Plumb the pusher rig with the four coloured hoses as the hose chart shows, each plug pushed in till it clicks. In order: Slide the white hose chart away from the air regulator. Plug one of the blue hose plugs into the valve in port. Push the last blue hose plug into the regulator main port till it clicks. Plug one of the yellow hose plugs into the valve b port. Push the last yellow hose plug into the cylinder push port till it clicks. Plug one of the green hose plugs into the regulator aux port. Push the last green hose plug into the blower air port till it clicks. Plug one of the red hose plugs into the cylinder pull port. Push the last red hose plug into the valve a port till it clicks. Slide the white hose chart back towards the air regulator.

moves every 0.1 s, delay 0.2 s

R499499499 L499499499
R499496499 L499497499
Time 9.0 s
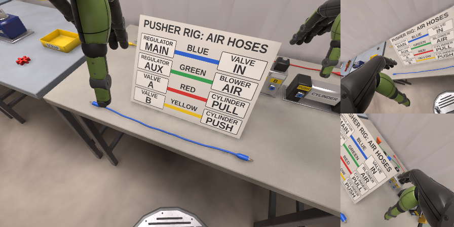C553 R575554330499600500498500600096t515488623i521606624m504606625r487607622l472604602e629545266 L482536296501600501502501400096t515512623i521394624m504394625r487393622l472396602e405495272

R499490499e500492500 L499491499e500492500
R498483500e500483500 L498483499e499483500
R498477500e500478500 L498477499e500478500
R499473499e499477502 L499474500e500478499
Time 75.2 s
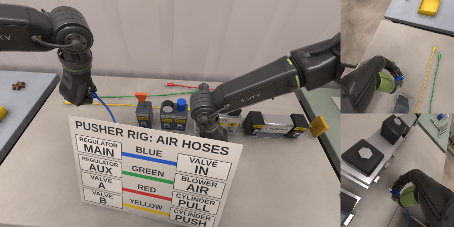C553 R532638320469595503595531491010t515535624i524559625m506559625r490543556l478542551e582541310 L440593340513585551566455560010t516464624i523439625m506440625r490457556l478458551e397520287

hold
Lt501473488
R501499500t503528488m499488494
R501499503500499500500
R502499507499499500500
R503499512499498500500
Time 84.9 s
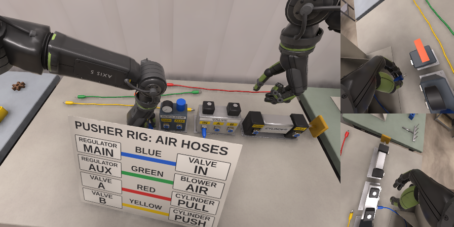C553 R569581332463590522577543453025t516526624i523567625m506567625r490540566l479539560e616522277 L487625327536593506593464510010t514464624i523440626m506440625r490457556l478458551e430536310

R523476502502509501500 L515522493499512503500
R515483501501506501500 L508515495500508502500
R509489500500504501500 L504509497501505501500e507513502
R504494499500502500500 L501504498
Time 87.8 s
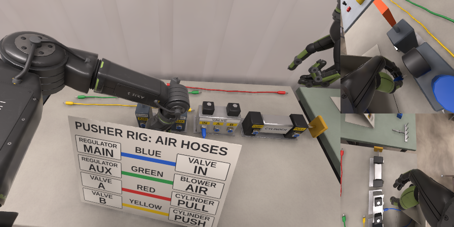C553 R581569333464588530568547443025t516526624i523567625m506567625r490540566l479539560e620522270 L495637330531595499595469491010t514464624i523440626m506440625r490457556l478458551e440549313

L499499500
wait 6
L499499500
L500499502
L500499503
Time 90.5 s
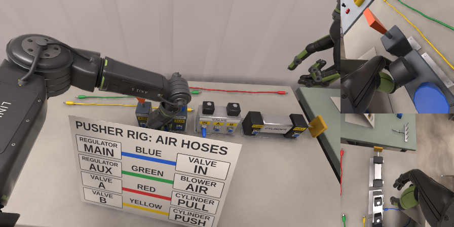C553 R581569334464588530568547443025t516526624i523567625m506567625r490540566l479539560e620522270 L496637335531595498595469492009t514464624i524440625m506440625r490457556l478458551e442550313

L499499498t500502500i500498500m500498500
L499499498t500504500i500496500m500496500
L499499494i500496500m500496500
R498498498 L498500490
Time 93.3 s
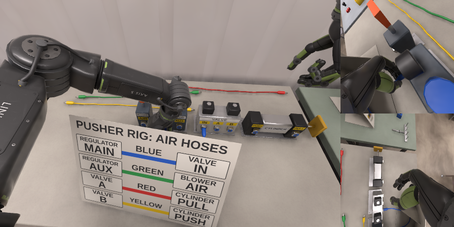C553 R581569334464588530568547443025t516526624i523567625m506567625r490540566l479539560e620522271 L496637333530595498595469492006t513463624i523440625m507444625r491460559l479460554e442550314

L501497513
Lr499499499l500499499
hold
hold
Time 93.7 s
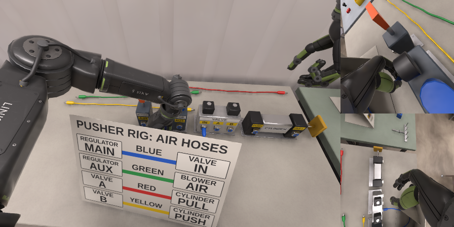C553 R581569334464588530568547443025t516526624i523567625m506567625r490540566l479539560e620522272 L496637333530595497595470492006t512463624i522440625m507444625r490459557l478459552e442550314

L501497511t506475489i499512495m498513493r500499500
L500497510t505489496i500505498m499504497r500500502l500500501
L500498507t504505499i501497499m500493499r500501505l501502505
L500498503t504511501i501494500m501490500r500501508l501502507
L499498499t505512501i501494500m501490500r500501507
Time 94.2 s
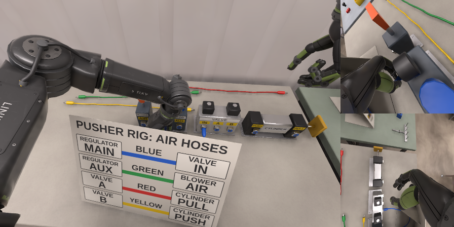C553 R581569334464588530568547443025t516526624i523567625m506567625r490540566l479539560e620522271 L496637333531595498595469492009t511463623i523438625m506441625r490459558l478459553e442550314

L498499493t502508501l500501504
L497499491t500502500i500499500m500498500r500500502l500500502
L498498492m500501500l500500501
R498498498 L499494496i500501500
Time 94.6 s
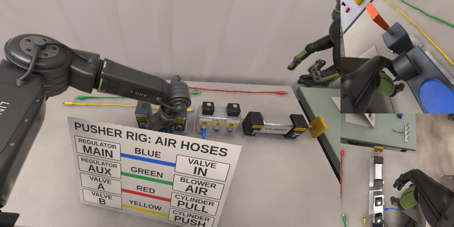C553 R581569333464588530568547443025t516526624i523567625m506567625r490540566l479539560e620522270 L496637331531595499595469491027t516474624i524432625m507432625r490460565l479461559e441549312

R497498499500501500500 L499488499
R496498499500502500500 L498479501499499499500
R494498498500502500500 L498470501499497499500
R492497497500503499500 L498460502499495498500
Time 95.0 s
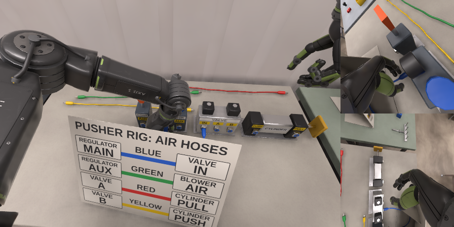C553 R580569333464588530567547442025t516526624i523567625m506567625r490540566l479539560e620521270 L496632331531595499595469492025t515473624i524433625m506433625r490460566l479461560e439547313

R491496497500503499500t499498500i500502500m500502500 L498453502499493496500t500502500i500498500m500498500
R491495497501503500500 L496450502499490495500e486473493
R491495497501503500500 L493449502500487495500
R491496497500503500500 L486453500500485495500
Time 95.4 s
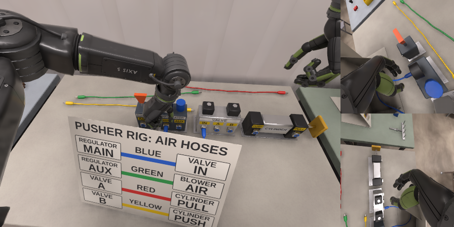C553 R577567333466588533564547439028t515525625i523568625m506569625r490540566l479539560e618520271 L495609332537593503593463505028t515475624i524432625m506431625r490460566l479461560e434535310

R491496497500503500500 L478457499500484495500
R490497498500503500500 L468464497501483496500
R491496498500503500500 L461468496501483498500
R491496497500503500500 L456472495500484499500
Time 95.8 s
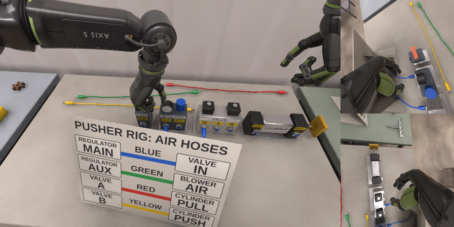C553 R573566332468588534561547436029t515524625i523569625m506569625r490540566l479539560e617518272 L484592332541590514586457527029t515475624i524431625m506431625r490460566l479461560e421526305

R492496497500504500500 L452474494500483499500
R492496497500504500500 L451475494500483499500e463491474
R492496498500503500500 L451475494500483499500
R492497498500503500500 L451474494500483499500
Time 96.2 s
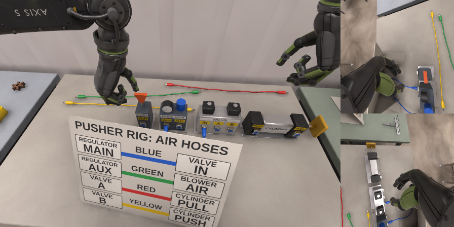C553 R571565332470588536558547433029t515524625i523569625m506569625r490540566l479539560e616517273 L466582331538589523577455546029t515475624i524431625m506431625r490460566l479461560e404522294

R492497498500503500500 L452474494501483500500
R492496498500503500500 L454476495501483500500
R493496498 L457478495500484500500
R494497498500502500500 L463480496500487500500
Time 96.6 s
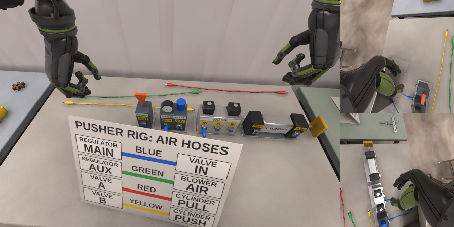C553 R568564331471588537555547430029t515524625i523569625m506569625r490540566l479539560e614515275 L445571329532589533562453563029t515475624i524431625m506431625r490460566l479461560e390521282

R495498498500502500500 L471484497501490500500e489499484
R497498498 L480489497501492500500e493498488
R499498498500501500500 L488493497500495500500
L495496498
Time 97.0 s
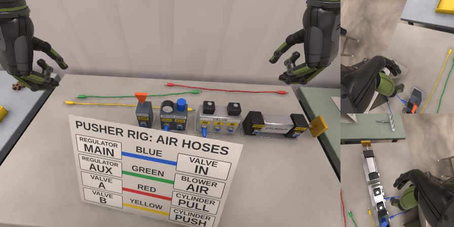C553 R565563331472588537553547429029t515524625i523569625m506569625r490540566l479539560e613514276 L432564328527588539550453572029t515475624i524431625m506431625r490460566l479461560e384522274

L499498499
hold
hold
hold
hold
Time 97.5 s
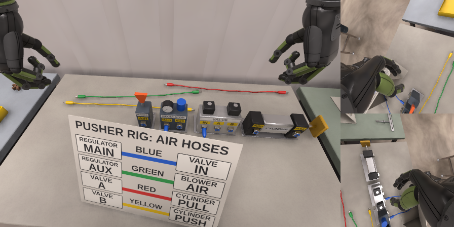C553 R565563331473589538553546429029t515524625i523569625m506569625r490540566l479539560e613514276 L430563328526588539549453573029t515475624i524431625m506431625r490460566l479461560e384522273

hold
R501500499 L501499499
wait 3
B502503499
B508511497
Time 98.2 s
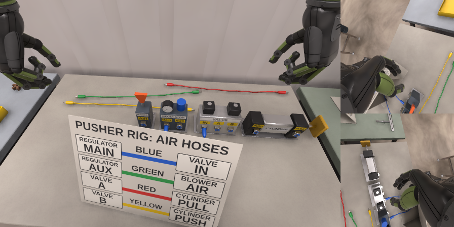C553 R566563331473589538553547429029t515524625i523569625m506569625r490540566l479539560e613514276 L430563328526588539549453573029t515475624i524431625m506431625r490460566l479461560e384522273

B517522494
R495499502500500500500 L495502502 B526532492
B532540490
B535545488
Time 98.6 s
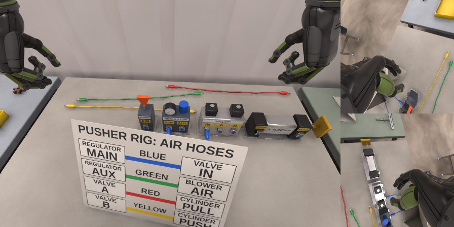C553 R565563332472588538552547429029t515524625i523569625m506569625r490540566l479539560e611514278 L429562328526588540549453573029t515475624i524431625m506431625r490460566l479461560e381522275

B536545488
B534542489
B529536490
B522528492
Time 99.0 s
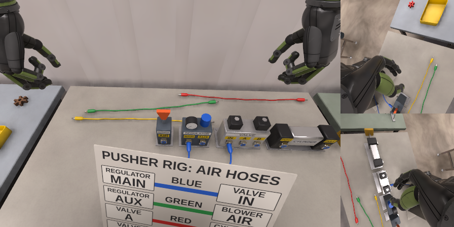C553 R566563331473589538553547429029t515524625i523569625m506569625r490540566l479539560e615514275 L431564328527588539549453573029t515475624i524431625m506431625r490460566l479461560e385522272

B514518495
hold
hold
hold
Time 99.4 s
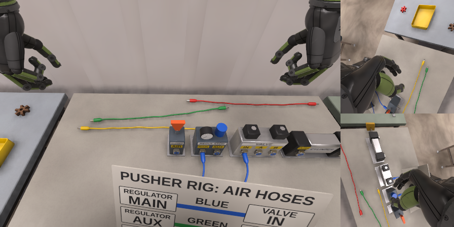C553 R567563330473588538552547429029t515524625i523569625m506569625r490540566l479539560e616515273 L431564327527588539549453573029t515475624i524431625m506431625r490460566l479461560e386521271

hold
hold
hold
hold
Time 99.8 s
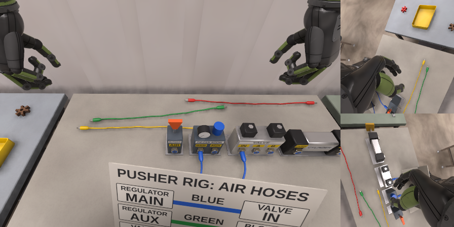C553 R565563331472588538552547429029t515524625i523569625m506569625r490540566l479539560e613515276 L430563328526588539549453573029t515475624i524431625m506431625r490460566l479461560e383522274

hold
hold
hold
R498504501499501500500 L498504501499499501500
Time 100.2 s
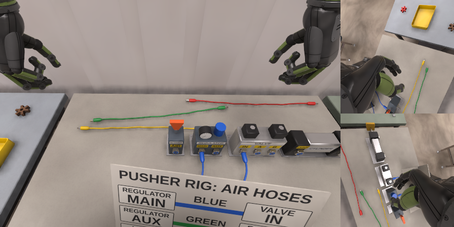C553 R566563331472588538552547429029t515524625i523569625m506569625r490540566l479539560e613515275 L430563328527588539549453573029t515475624i524431625m506431625r490460566l479461560e384522273

R495510504498503499500 L495510505498497501500
R491519509497505497500 L490519509497495502500
R487527512496507497500 L486526512496493503500
R483535515494510497500 L483534515494491503500
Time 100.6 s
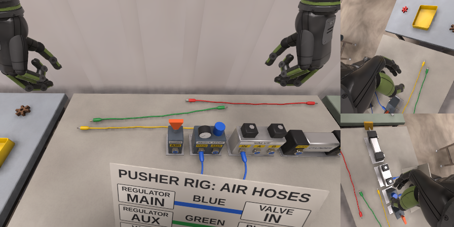C553 R564568333476590536550544425029t515524625i523569625m506569625r490540566l479539560e610515280 L428568330523590538547456577029t515475624i524431625m506431625r490460566l479461560e384523275

R481541517493512496500 L480540518493490504500
R481545518493512496500e468512535 L479544519493490504500
R481546518492512497500 L479545519493489504500
R484546515492513497500 L482545516493489503500e513516522
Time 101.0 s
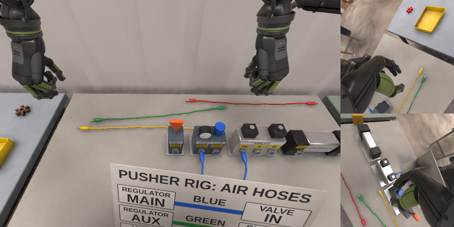C553 R556586341487595530539533414029t515524625i523569625m506569625r490540566l479539560e599519293 L419585338513594530537467587029t515475624i524431625m506431625r490460566l479461560e387530282

R487548512492513497500 L486546512492489503500e515518522
R491549509492512498500 L492548508492489503500e517522523
R496551505492512499500 L496551504492488502500
R498551503492513499500 L499551502492488502500
